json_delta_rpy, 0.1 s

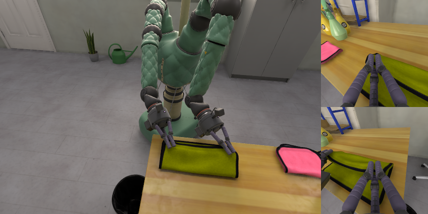R 557 564 811, 29 93 -22, 90 -19 39, 6. L 413 710 814, 23 95 -21, 92 -13 38, 5. Camera 832 824 1324, -48 -57 -66, -78 63 3

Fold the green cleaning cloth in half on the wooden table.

{"right": {"position": {"x": -3.3, "y": -2.9, "z": -3.4}, "grip": 0.05}, "left": {"position": {"x": -3.0, "y": -2.8, "z": -3.1}}}
